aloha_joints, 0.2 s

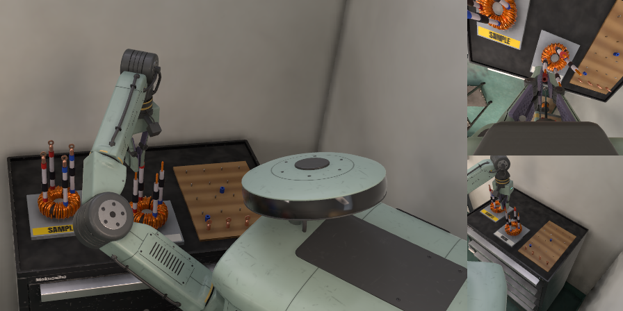R joints -33 122 63 85 -123 -115 -46, 642 -144 197, 0 0 -100, -36 -93 0, 9. Torso joints 619. Base. Camera -288 1022 1244, 41 -72 -56, -83 -56 10
[-0.580, 2.121, 1.099, 1.488, -2.144, -2.012, -0.811, 0.07, 0.619, 0.000, 0.000, 0.000]

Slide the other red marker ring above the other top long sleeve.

[-0.581, 2.119, 1.100, 1.493, -2.144, -2.009, -0.815, 0.00, 0.619, 0.000, 0.000, 0.000]
